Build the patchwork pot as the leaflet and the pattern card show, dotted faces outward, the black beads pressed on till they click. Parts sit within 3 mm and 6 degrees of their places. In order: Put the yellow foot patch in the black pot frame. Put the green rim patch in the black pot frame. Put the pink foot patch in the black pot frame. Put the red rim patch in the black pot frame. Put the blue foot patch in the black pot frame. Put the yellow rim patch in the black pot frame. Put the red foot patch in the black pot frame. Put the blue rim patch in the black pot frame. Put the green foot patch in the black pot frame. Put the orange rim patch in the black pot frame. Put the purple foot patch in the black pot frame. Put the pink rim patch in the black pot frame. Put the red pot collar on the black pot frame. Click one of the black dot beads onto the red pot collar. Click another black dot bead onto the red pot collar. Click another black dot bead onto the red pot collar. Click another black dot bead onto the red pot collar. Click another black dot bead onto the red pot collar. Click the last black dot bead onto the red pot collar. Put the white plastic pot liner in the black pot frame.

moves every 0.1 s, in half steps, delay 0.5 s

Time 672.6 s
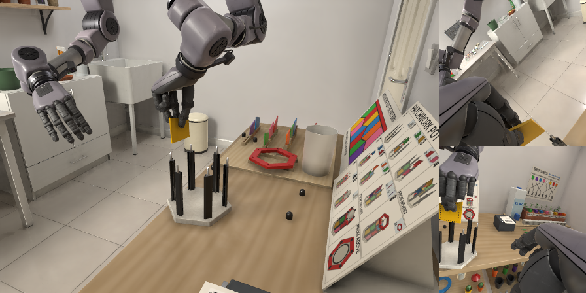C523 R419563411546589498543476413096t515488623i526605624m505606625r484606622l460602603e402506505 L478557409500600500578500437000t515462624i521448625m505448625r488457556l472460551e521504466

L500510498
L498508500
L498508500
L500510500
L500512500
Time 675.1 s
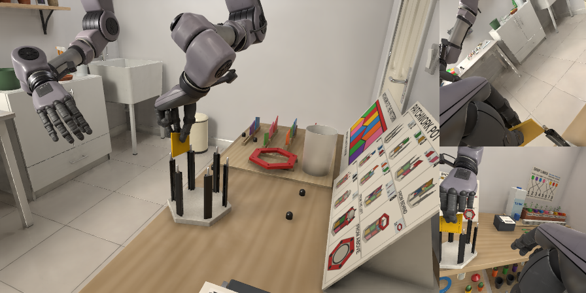C523 R419563411546589498543476413096t515488623i526605624m505606625r484606622l460602603e402506505 L479565408498600501579502439000t515462624i521448625m505447625r488457556l472460551e520504465

L500498500
L498496500
hold
hold
hold
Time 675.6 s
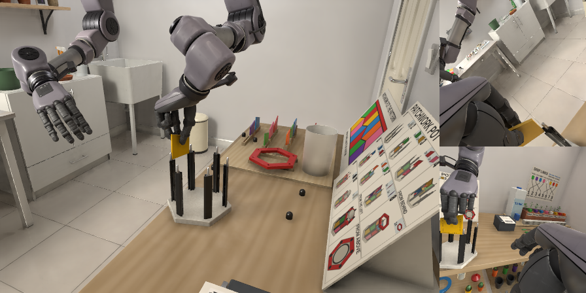C523 R420563411546589498543476413096t515488623i526605624m505606625r484606622l460602603e402506505 L479566408498600501578502438000t516462624i521448625m505448624r488457556l472460551e519504464

hold
hold
L500500502
hold
L500500504
hold
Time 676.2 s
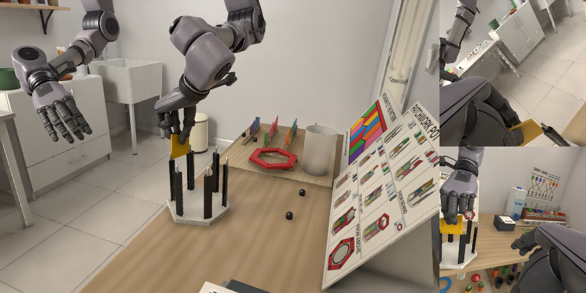C523 R419563411546589498543476413096t515488623i526605624m505606625r484606622l460602603e402506505 L479566408498600501578502438000t516461624i521448625m505447625r488457556l472460551e519504465

L500502502502500498500
L500504500504500498500
L500504498504500498500
L500504498504500496500
L498506500504500496500
L498506498504500498500
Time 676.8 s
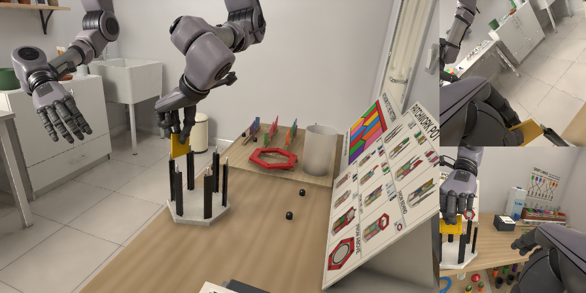C523 R420563411546589498543476413096t515488623i526605624m505606625r484606622l460602603e402506505 L479566408498600501578502438000t516461624i521448625m505447625r488457556l472460551e519504465

L500506498i499513495m500504498
L500508500
L500510502
L500510500
L500512500
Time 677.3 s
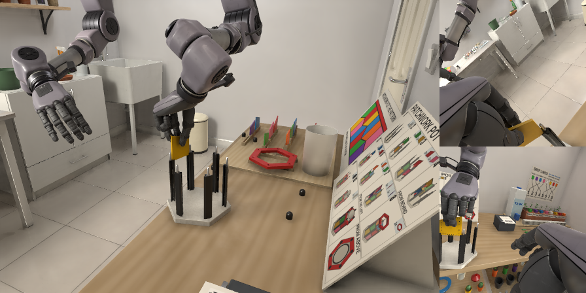C523 R419563411546589498543476413096t515488623i526605624m505606625r484606622l460602603e402506505 L478567408501600504578502438000t516461624i521448625m505447625r488457556l472460551e517505464

L500512500
L500512500
L500512500
L500512502
L500510500
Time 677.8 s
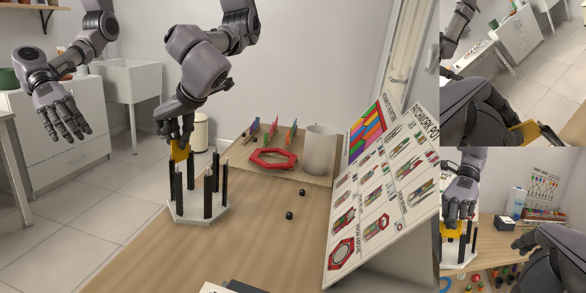C523 R420563411546589498543476413096t515488623i526605624m505606625r484606622l460602603e402506505 L478570408501600505579502438000t516461624i521448626m505447625r488457556l472460551e515505463

L502512500
L502512502
L500512500
L500512500
L500512500
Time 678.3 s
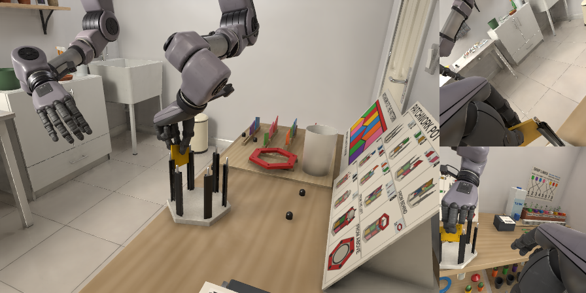C523 R419563411546589498543476413096t515488623i526605624m505606625r484606622l460602603e402506505 L478573408501600505578502438000t515462624i521448626m505447625r488457556l472460551e515505462

L500512502
L500512502
L500512500
L500512500
L500512500
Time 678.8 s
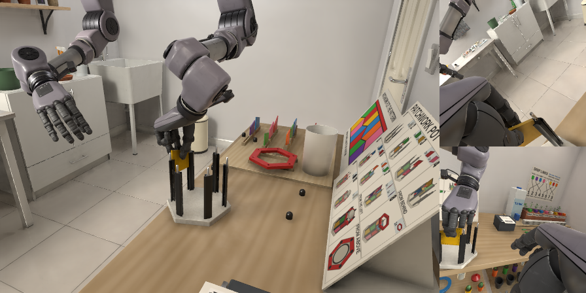C523 R419563411546589498543476413096t515488623i526605624m505606625r484606622l460602603e402506505 L478576408501600505579502438000t516461624i521448626m505447625r488457556l472460551e513505461

L500512502
L500510502
L500510502
hold
L500500500
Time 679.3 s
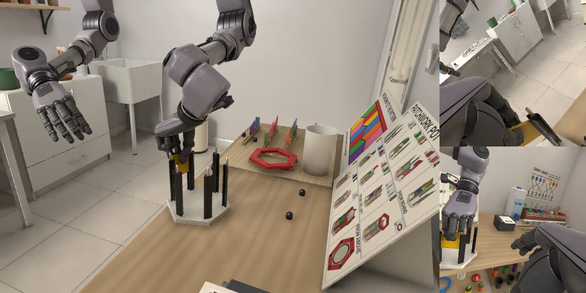C523 R419563411546589498543476413096t515488623i526605624m505606625r484606622l460602603e402506505 L479580408501600505579502438000t515462624i521448626m505447625r488457556l472460551e512506460

hold
hold
hold
hold
hold
L500498500t501487496i499511496m500503499
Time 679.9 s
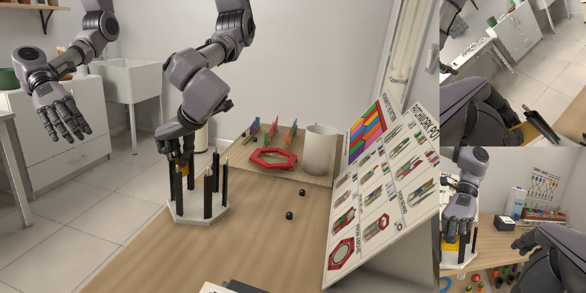C523 R419563411546589498543476413096t515488623i526605624m505606625r484606622l460602603e402506505 L478581408501600505578502438000t515462624i521448626m505447625r488457555l472460551e512506460

Lt500495499i500504499m500501500
Lt500501500i500499500m500499500
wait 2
Lt500500499i500499500m500499500
Lt500502500i500497500m500497500
Lt500507500i501492499m500493500r500501502l500501502
Lt500508500i501490499m500492500r500501505l501502505
Lt500505500i501493499r500501505l501502506
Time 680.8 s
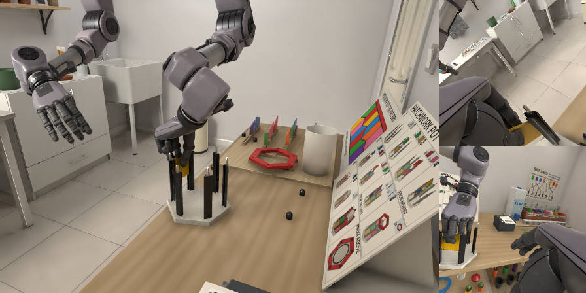C523 R419563411546589498543476413096t515488623i526605624m505606625r484606622l460602603e402506505 L479581408501600505579502438003t515464624i521446626m505446625r488457556l472460551e512506460

Lt500501500i500497500r500503505l500501505
L500500500t500499500r500502507l500500504
L500492500r500501508l500500502
L502484502r500499507
L502474500
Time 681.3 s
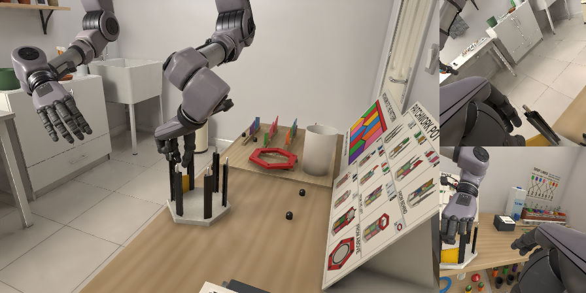C523 R420563411546589498543476413096t515488623i526605624m505606625r484606622l460602603e402506505 L479581408501600505578502438017t515470624i522438625m505439625r488458559l473462554e512506460

L502466500r500500499
L500460500l500500501
L500456502
L500454500r500500499
L502456500
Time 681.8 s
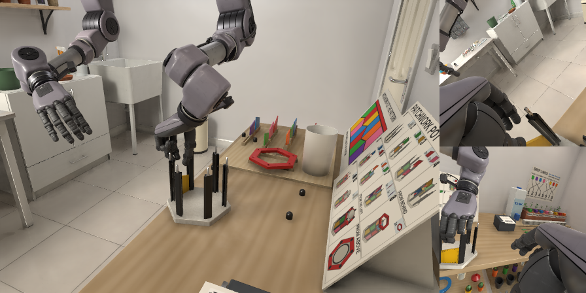C523 R419563411546589498543476413096t515488623i526605624m505606625r484606622l460602603e402506505 L479578408501600505579502438018t515470624i522437625m505437625r489460568l473462559e513505461

L512460499500496500500
L528470498500492500500
L538484497500492500500
L544494496500494500500
L548500496498494500500
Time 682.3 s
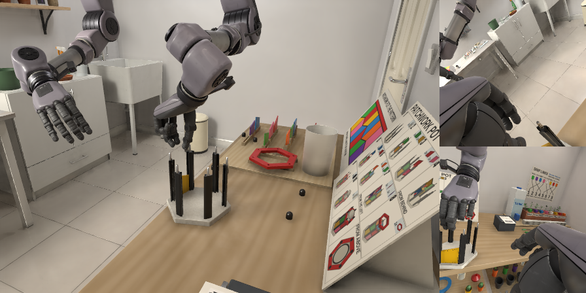C523 R420563411547588498543476413096t515488623i526605624m505606625r484606622l460602603e402506505 L479568408501600505578502438018t515470624i522437625m505437625r489460567l473462560e517505463

L550502496498492500500
L550502498500492502500
L548502498500494502500
L548502498498494500500
L548500498498492500500
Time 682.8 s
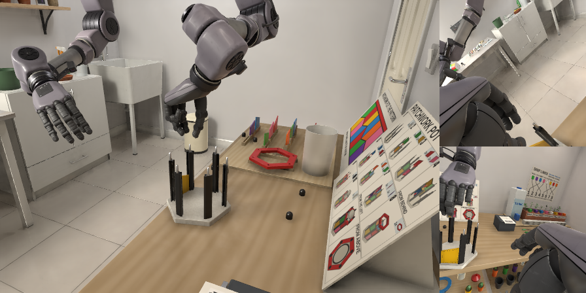C523 R419563411547589498543476413096t515488623i526605624m505606625r484606622l460602603e402506505 L486561407501600504582502442018t515470624i522437625m505437625r489460566l473462560e530501463

L548500500498492500500
L546502498498494500500
L544502498498494500500
L546500498498494500500
L550500500498492500500
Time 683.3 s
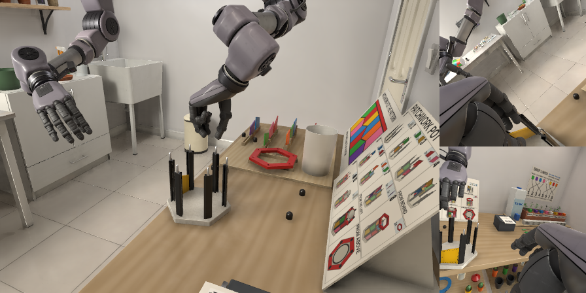C523 R419563411547589498543476413096t515488623i526605624m505606625r484606622l460602603e402506505 L499561406500600503585501448018t515470624i522437625m505437625r489460566l473462560e547492461

L548500498500492500500
L546500498500494500500
L546502498498494500500
L544502500498494500500
L540502501498494500500
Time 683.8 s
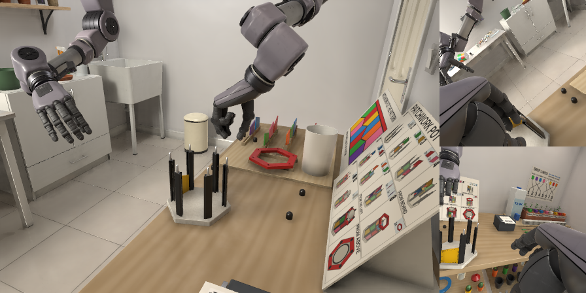C523 R419563411547589498543476413096t515488623i526605624m505606625r484606622l460602603e402506505 L512561406500600501588500453018t515470624i522437625m505437625r489460566l473462560e560480459

L532502497
L522502498500498500500
L512500499
L502500502500498500500
hold
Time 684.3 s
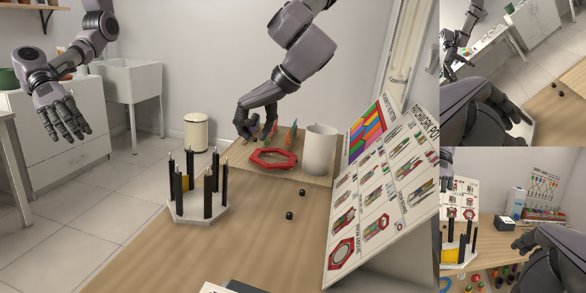C523 R420563411547589498543476413096t515488623i526605624m505606625r484606622l460602603e402506505 L526562406500600500592500460018t515470624i522437625m505437625r489460566l473462560e570467454

hold
hold
B495500500
L500500500 B487500500
B477500500
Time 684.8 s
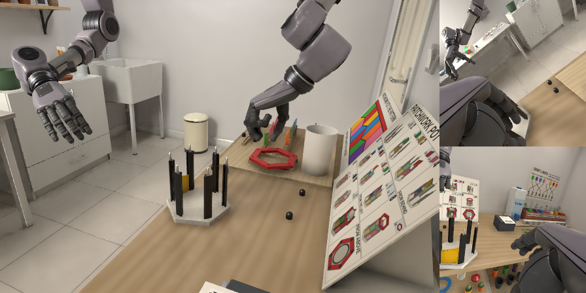C523 R420563411546589498543476413096t515488623i526605624m505606625r484606622l460602603e402506505 L530562405500600500592500462018t515470624i522437625m505437625r489460566l473462560e572464453

B468500500
B460500500
B452500500
B445500499
B440500499
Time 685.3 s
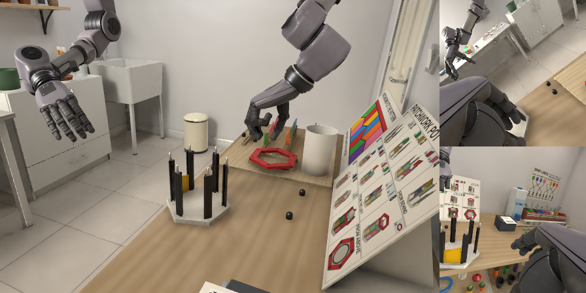C523 R421563414546589498544476413096t515488623i526605624m505606625r484606622l460602603e403506507 L531562409500600500592500462018t515470624i522437625m505437625r489460566l473462560e573464456

B437500500
B434500500
B433500499
B431500499
B433500500
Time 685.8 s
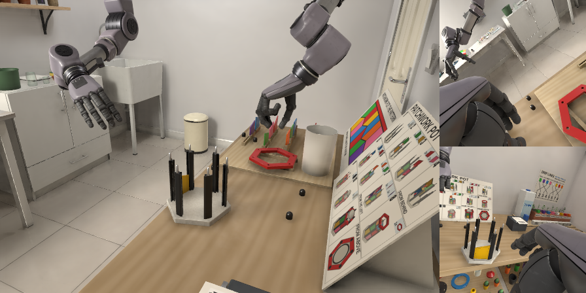C523 R432563441546589499543476413096t515488623i526605624m505606625r484606622l460602603e415506534 L542562435500600500592500462018t515470624i522437625m505437625r489460566l473462560e584464483

B434501500
B438501500
B442500500
B447500499
B455500499
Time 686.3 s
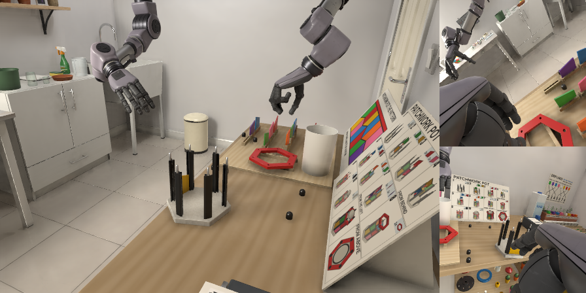C523 R444563471546589498543476413096t515488623i526605624m505606625r484606622l460602603e426506562 L555562466500600500592500462018t515470624i522437625m505437625r489460566l473462560e595464510

B462500500
B470500500
B479500500
B489500500
hold
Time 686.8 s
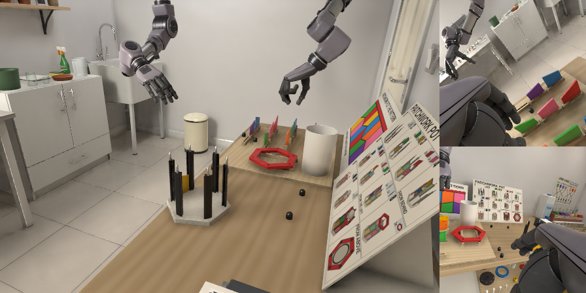C523 R458563503546589498543476413096t515488623i526605624m505606625r484606622l460602603e441506597 L568562497500600500592500461018t515470624i522437625m505437625r489460566l473462560e610464545

hold
hold
hold
hold
L500508500
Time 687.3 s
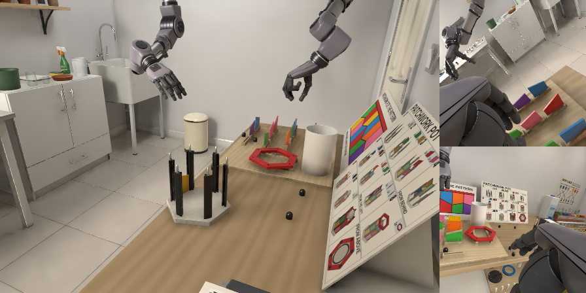C523 R462563512546589498543476413096t515488623i526605624m505606625r484606622l460602603e445506606 L572562506500600500592500461018t515470624i522437625m505437625r489460566l473462560e614464554

L498516500
L498524500
L498530500
L498536498
L498542498
L498544498
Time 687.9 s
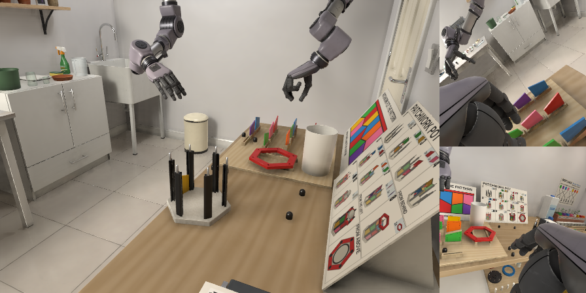C523 R462563512546589498543476413096t515488623i526605624m505606625r484606622l460602603e445506606 L572562506500600500592500461018t515470624i522437625m505437625r489460566l473462560e613465554

L496542500500498498500
L496542500
L498540500
L498540498
L498538498
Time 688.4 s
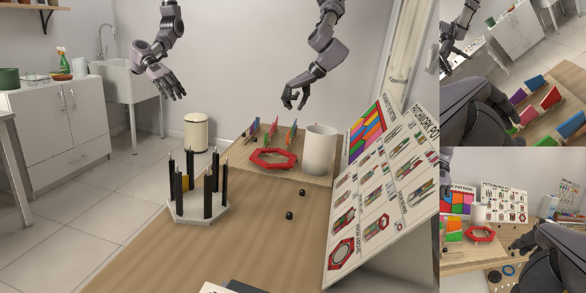C523 R461563512546589498543476413096t515488623i526605624m505606625r484606622l460602603e445506606 L572572506500600500592500461018t515470624i522437625m505437625r489460566l473462560e606476557

L498536500
L500532502
L500526500
L500516500
L500508500
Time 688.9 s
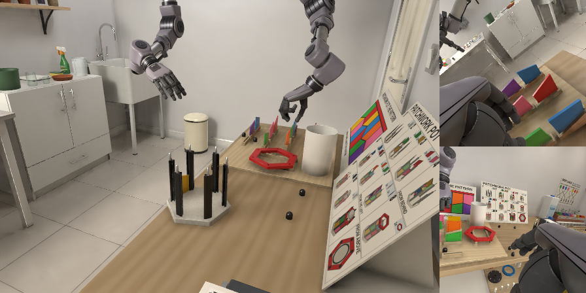C523 R462563512546589498543476413096t515488623i526605624m505606625r484606622l460602603e445506606 L571583506500600500593500462018t515470624i522437625m505437625r489460566l473462560e596486557

L500504502500500500500
L500500500
hold
hold
hold
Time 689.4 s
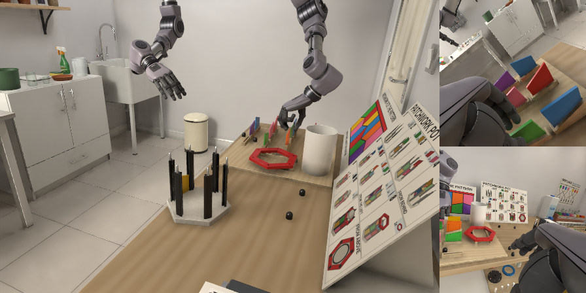C523 R461563512546589498543476413096t515488623i526605624m505606625r484606622l460602603e445506606 L571591506500600500593500462018t515470624i522437625m505437625r489460566l473462560e589491555

L500500498
hold
L500500498
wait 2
Lt500497500i500503500m500503500
Lt500496500i500504500m500504500
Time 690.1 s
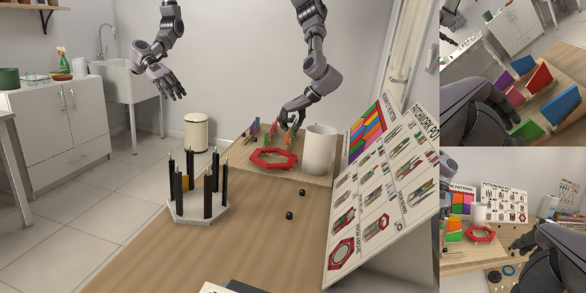C523 R461563512546589498543476413096t515488623i526605624m505606625r484606622l460602603e445506606 L571591505500600500593500462018t515470624i522437625m505437625r489460566l473462560e589491554

Li500504500m500504500
Lt500496500i500505500m500504500
Li500504500m500504500
Lt500497500i500505500m500504500
Lt500496500i500505500m500505500
Li500505500m500505500
Lt500499500i500503500m500502500
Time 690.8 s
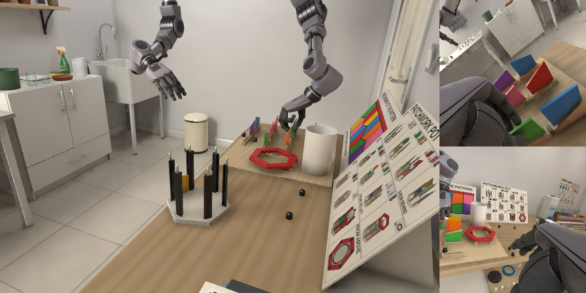C523 R461563512546589498543476413096t515488623i526605624m505606625r484606622l460602603e445506606 L571591505500600500593500462011t515467624i522440625m505441625r489460566l473462560e589491554

Lt500494498i500503499m500502499r500500499l500500499
Lt501487495i500505497m500504497r500500497l500500497
Lt502483493i499507496m500506496
Lr500500497
Li499510496m500508496r500500497l500500498
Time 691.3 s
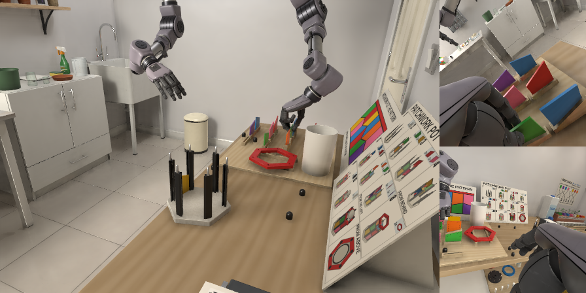C523 R461563512546589498543476413096t515488623i526605624m505606625r484606622l460602603e445506606 L571591505500600500593500462002t515463625i521447626m505447626r489460566l473462560e589491554

Lt502485495i499510497l500500498
Lr500500497l500500498
Ll500500498
Lr500499497l500499498
hold
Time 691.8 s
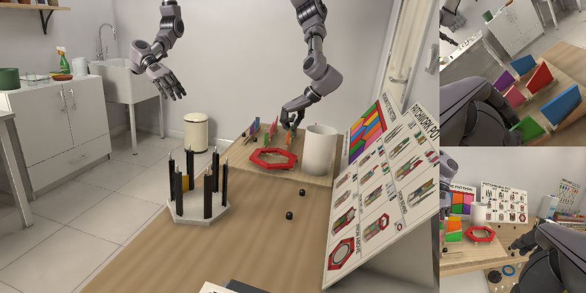C523 R461563512546589498543476413096t515488623i526605624m505606625r484606622l460602603e445506606 L571591505500600500593500462000t515461623i521446625m505447625r489460563l473462557e589491554

L502496500r500499498l500499498
L502486500
L502474500m500507497r500499499l500499498
L502464502
L502454500
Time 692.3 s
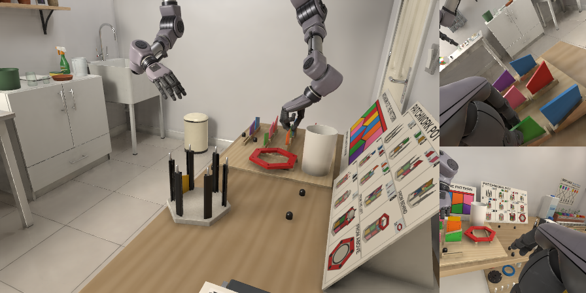C523 R461563512546589498543476413096t515488623i526605624m505606625r484606622l460602603e445506606 L571591505500600500593500462000t515461624i521447626m505447625r489460559l473462554e589491554

L502448500
L502446500
L502448500
L498448500500502502500
L492446503500506502500
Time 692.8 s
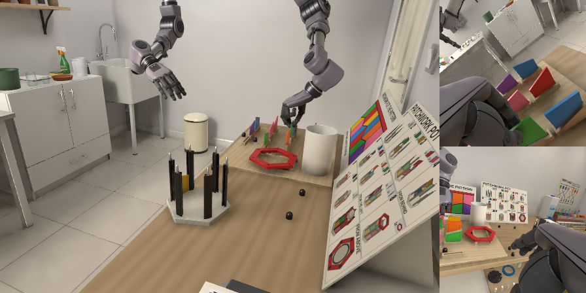C523 R461563512547588498543476413096t515488623i526605624m505606625r484606622l460602603e445506606 L571585506501600500593499462000t515461624i521447626m505447625r488458557l472460551e596486557

L480452504500508500500
L466462505500508500500
L456472506500508500500
L450482506500508500500
L444488505500506502500
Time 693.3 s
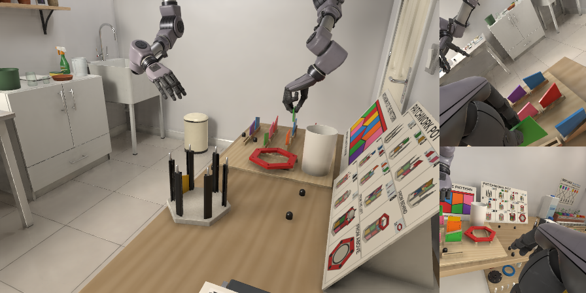C523 R461563512547588498543476413096t515488623i526605624m505606625r484606622l460602603e445506606 L571571505501600500592499462000t515461624i521447626m505447625r488458557l472460551e606476557

L444490503502506502500
L442490503502508500500
L442492503500508500500
L442492505500508500500
L444490505500508500500
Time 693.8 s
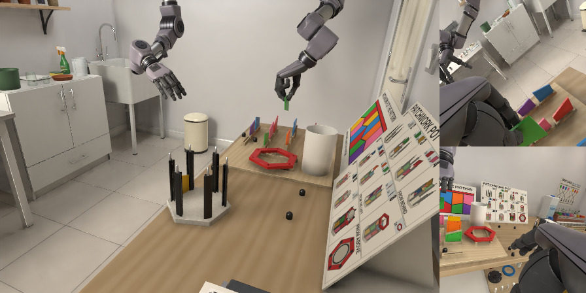C523 R462563512546589498543476413096t515488623i526605624m505606625r484606622l460602603e445506606 L562562507501600499589499455000t515461624i521447626m505447625r488458557l472460551e608473558

L442490505500506500500
L444490505500506500500
L444492505500508500500
L442492507500508500500
L446494507500506500500
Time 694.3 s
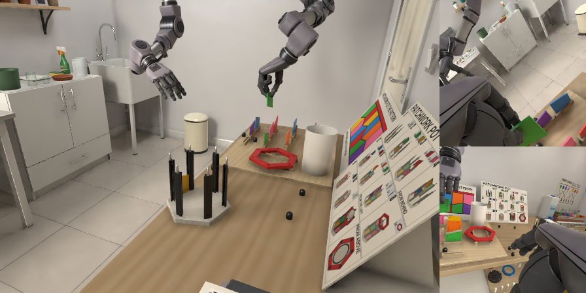C523 R461563512546589498543476413096t515488623i526605624m505606625r484606622l460602603e445506606 L546559508500600500586500449000t515461624i521447626m505447625r488458557l472460551e597486562

L452496504500506500500
L460496501500506500500
L470496503
L482498502502502498500
L492498501
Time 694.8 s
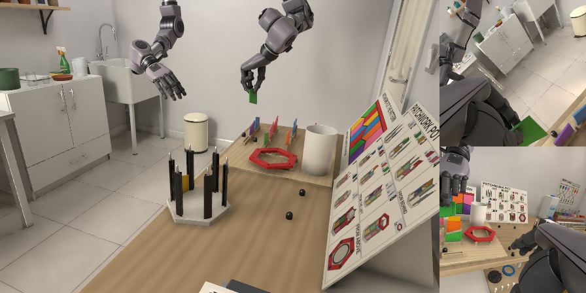C523 R461563512546589498543476413096t515488623i526605624m505606625r484606622l460602603e445506606 L530557509500600500582500443000t515461624i521447626m505447625r488458557l472460551e579497566

L498498500500502500500
hold
hold
B503500500
B509500500
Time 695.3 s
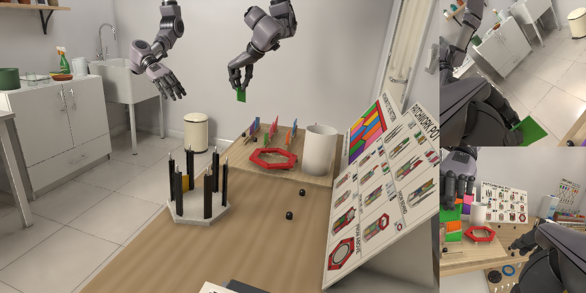C523 R461563512546589498543476413096t515488623i526605624m505606625r484606622l460602603e445506606 L521556510501600500580500440000t515461624i521447626m505447625r488458557l472460551e565503568

L500500496 B517500500
B527500500
B536500500
B543500500
B550500500
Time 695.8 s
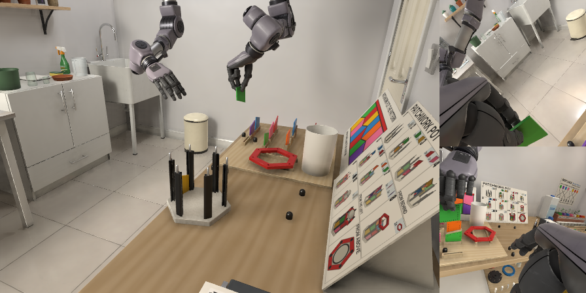C523 R461563511547589498543476413096t515488623i526605624m505606625r484606622l460602603e444506604 L520555510501600500579500439000t515461624i521447626m505447625r488458557l472460551e564503566

B557500500
B561501500
B564501500
B568500500
B569500500
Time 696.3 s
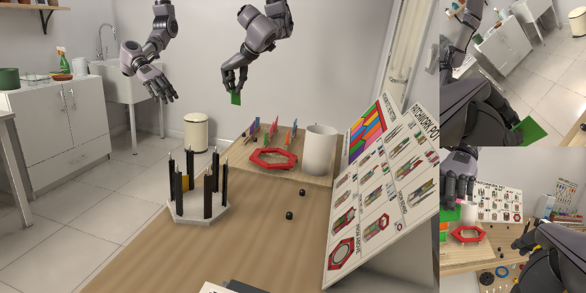C523 R455563497546589498543476413096t515488623i526605624m505606625r484606622l460602603e438506591 L514555495501600500579500439000t515461624i521447626m505447625r488458557l472460551e558503553

B568500500
B567500499
B564500499
B561501500
B556501500
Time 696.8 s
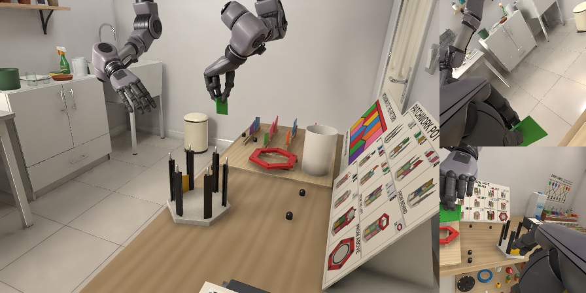C523 R441563462546589498543476413096t515488623i526605624m505606625r484606622l460602603e422506552 L500555460501600500579500439000t515461624i521447626m505447625r488458557l472460551e542503514

B551500500
B545500500
B536500500
B528500500
B519500500
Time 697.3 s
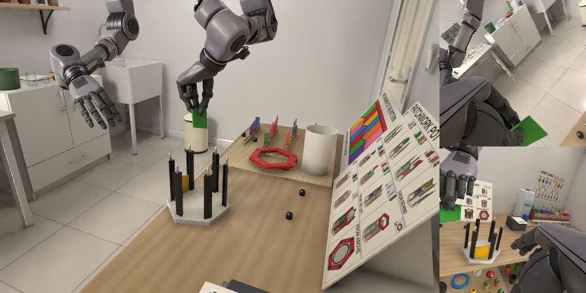C523 R428563432546589498543476413096t515488623i526605624m505606625r484606622l460602603e411506526 L487555430501600500579500439000t515461624i521447626m505447625r488458557l472460551e531503487

B511500500
hold
hold
hold
L500500500i499510496m500506497r500499499
